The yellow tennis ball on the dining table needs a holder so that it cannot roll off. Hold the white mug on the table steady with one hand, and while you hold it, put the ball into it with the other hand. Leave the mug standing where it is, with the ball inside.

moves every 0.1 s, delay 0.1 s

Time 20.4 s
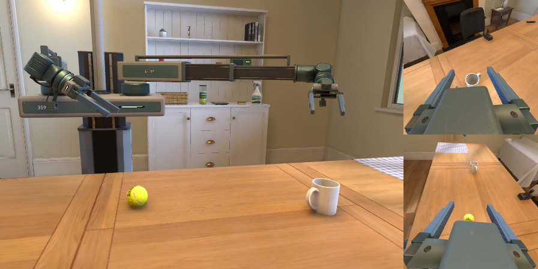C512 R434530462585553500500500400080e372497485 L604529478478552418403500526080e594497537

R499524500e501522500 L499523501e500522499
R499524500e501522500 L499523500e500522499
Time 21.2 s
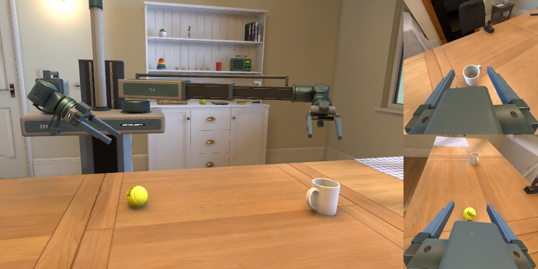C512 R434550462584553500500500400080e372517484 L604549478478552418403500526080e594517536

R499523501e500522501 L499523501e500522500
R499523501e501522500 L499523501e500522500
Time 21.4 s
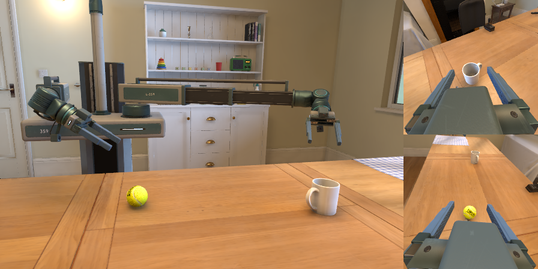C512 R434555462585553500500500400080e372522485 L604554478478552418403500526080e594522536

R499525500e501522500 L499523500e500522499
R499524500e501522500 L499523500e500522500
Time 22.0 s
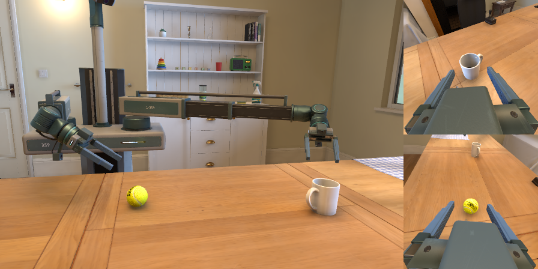C512 R434570462584554500500500400080e372537485 L604569478478552418403500526080e594537536

R499523501e500522500 L499522500e500522500
R499523501e500522500 L499523501e499522500
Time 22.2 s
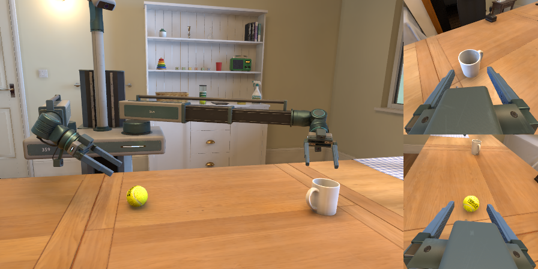C512 R434575462584554500500500400080e372542485 L604574478478552418403500526080e594542536

R499524501e500522500 L499523501e499522500
R499523500e500522500 L499522501e500522500
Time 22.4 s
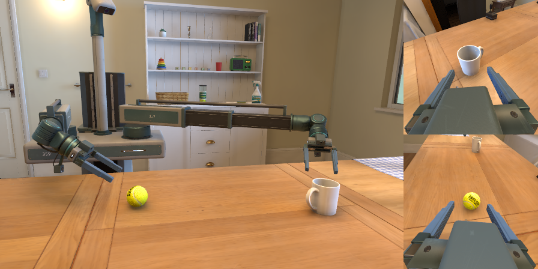C512 R434580462585553500500500400080e372547485 L604579478478552418403500526080e594547536

R499520500e499522500 L499519501e500522501
R498516500e498521500 L499516501e500521502
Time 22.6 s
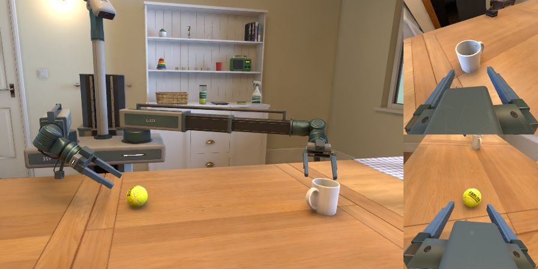C512 R434585462585553500500500400080e372552485 L604584478478552417403500526080e594552537

R499513501e499516500 L499512500e500516501
R499508501e500510500 L499507500e500510500
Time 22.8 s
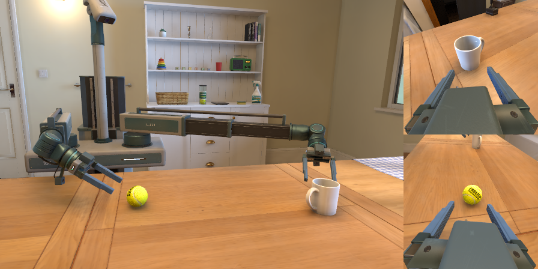C512 R434588462585552500500500400080e372556485 L604588478478551417403500526080e594556537

R499504501e500505500 L499503501e500505500
hold
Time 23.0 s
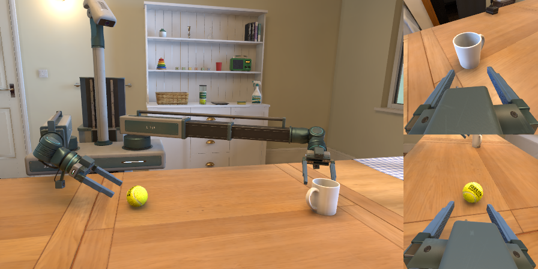C512 R434590462585552500500500400080e372557485 L604589478477551417403500526080e594557537

hold
R500499500 L499497499
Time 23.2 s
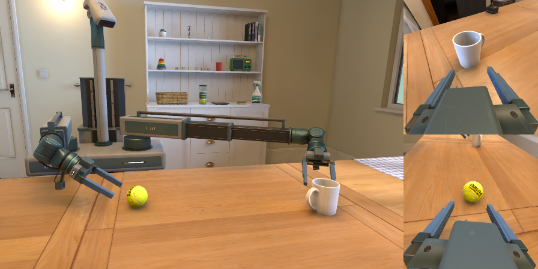C512 R434590462585552500500500400080e372557485 L604590478477551417403500526080e594557537

R505502499500500501500 L497499493
R512504498500500503500 L496500486501500499500
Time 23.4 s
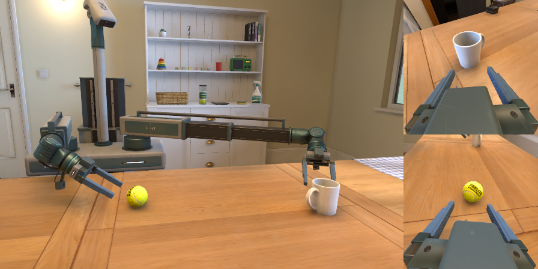C512 R435591462585553500500500400080e373557484 L604590477478551417403500526080e594557536

R519507498500500504500 L494502479502500499500
R523508498500500505500 L493503475503500499500
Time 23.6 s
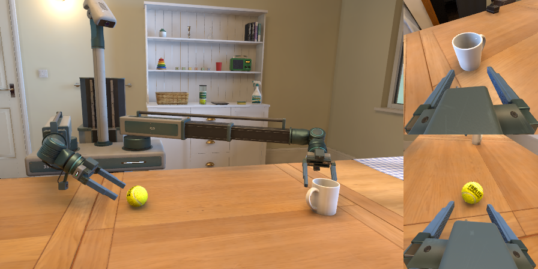C512 R438592461584555500500500400080e375557484 L603590473478552417403500526080e593557534

R522507498500500504500 L493502476
R519505499500500503500 L494501479502500499500
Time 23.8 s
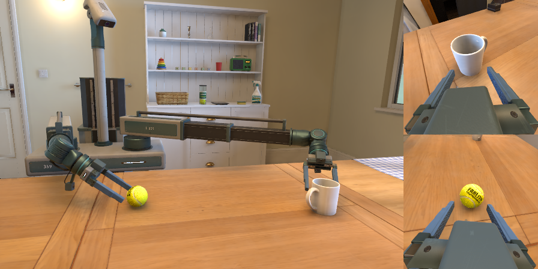C512 R445594461581558500500500400080e382557482 L602592466478554419403500526080e592557526

R515503500500500503500 L495501484
R513502500 L495500486501500500500
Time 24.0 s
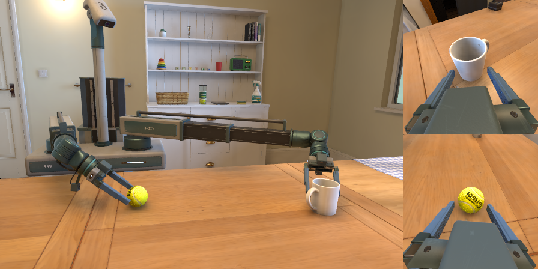C512 R448595461580560500500500400080e386557482 L601592463478555419403500526080e591557522

R509501500500500501500 L496500490501500500500
R506500500500500501500 L497499494
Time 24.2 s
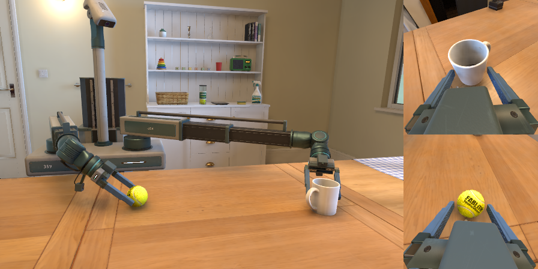C512 R451596460579561500500500400080e389557482 L600593460478556420403500526080e591557520

L498498497
hold
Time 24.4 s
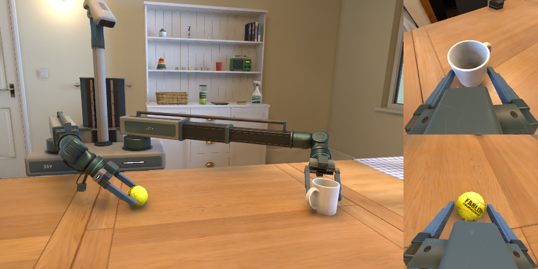C512 R451596460579561500500500400080e389557481 L600593459478556420403500526080e590557519

R499498501500500500460 L499498501500500500460
R499498501500500500460 L499498501500500500460
R499499501500500500460 L499498501500500500460
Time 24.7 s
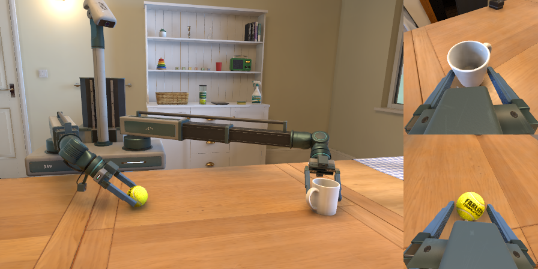C512 R451596460579561500500500400080e389557481 L600593459478556420403500526080e590557519

hold
R499498500500500500460
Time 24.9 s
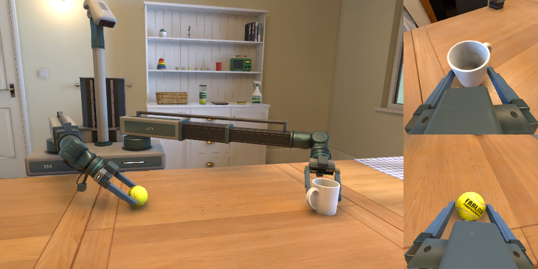C512 R451596460579561500500500400066e389557482 L600593459478556420403500526080e590557519

R499498500500500500490
R499498501500500500490
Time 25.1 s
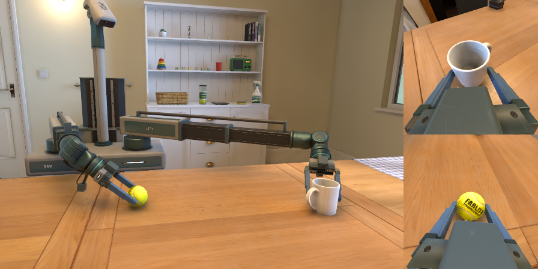C512 R451596460579561500500500400065e389557481 L600593459478556420403500526077e590557519

R499499501500500500490 L499497500500500500460
L499497500500500500490
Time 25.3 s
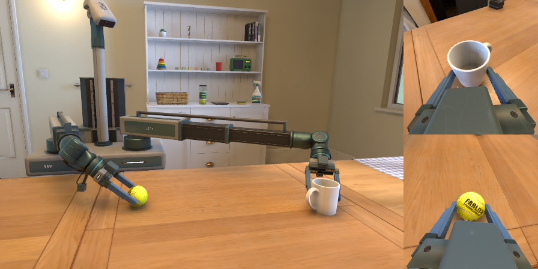C512 R451596460579561500500500400065e389557481 L600593459478556420403500526076e590557519

L499497500500500499490
L499497501500500499490
L499497501500500500500
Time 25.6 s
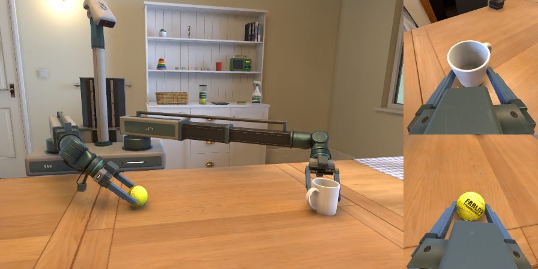C512 R451596460579561500500500400065e389557481 L600593459478556420403500526076e590557519

hold
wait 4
R505494500499501497500
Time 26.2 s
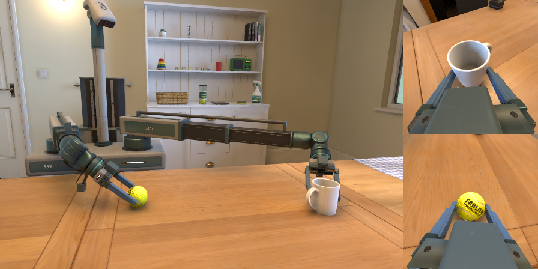C512 R451596460579561500500501400065e389557481 L600593459478556420403500526076e590557519

R512488500499501494500
R521483501500501491500
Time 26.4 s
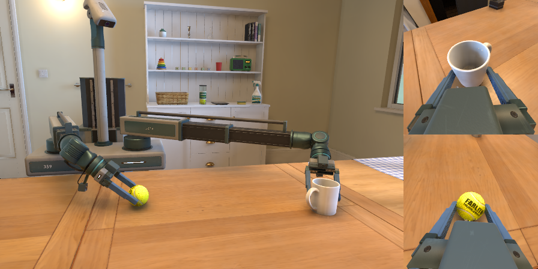C512 R454594460581558499499500400065e390557482 L600593459478556420403500526076e590557519

R531479500500502489500
R542477499499504489500
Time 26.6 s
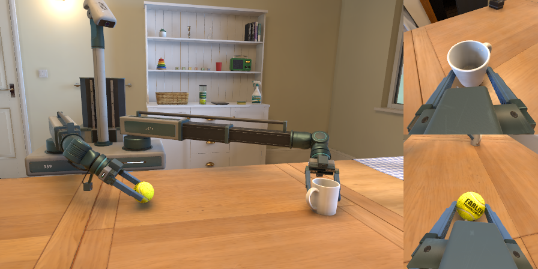C512 R461590460585552498498500400065e394557482 L600593459478556420403500526076e590557519

R548477499499504489500
R551479500499504490500
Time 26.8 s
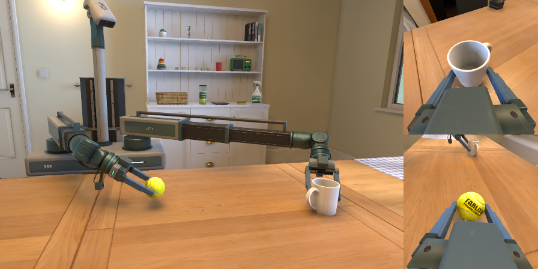C512 R471586460589545495495500400065e401557483 L600593459478556420403500526076e590557519

R552481499499505491500
R553483499499505492500
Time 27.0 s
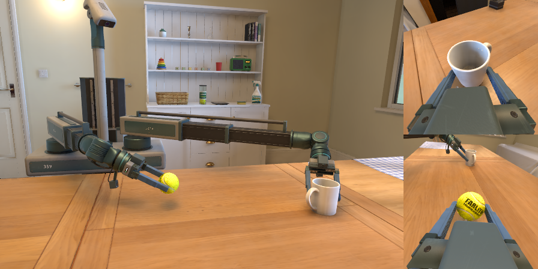C512 R483582460592539492491500400065e410557484 L600593459478556420403500526076e590557519

R553485499499505493500
R553486500499505494500
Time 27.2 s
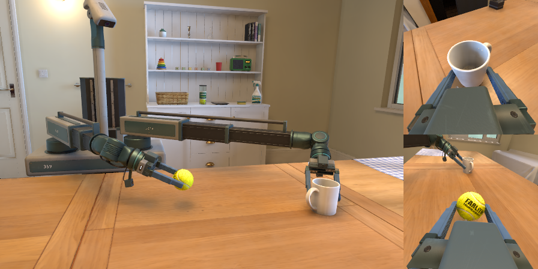C512 R494580460593535488488500401065e419557485 L600593459478556420403500526076e590557519

R553487500499504495500
R553488499499504495500
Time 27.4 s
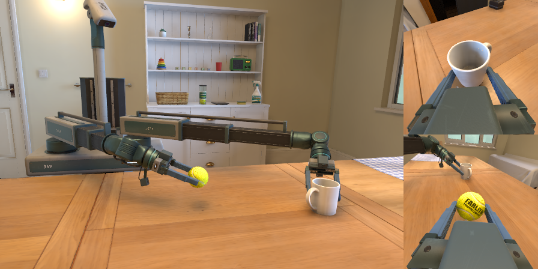C512 R506577460594531485484500401065e429557486 L600593459478556420403500526076e590557519

R552489499499505495500
R553489500499505496500
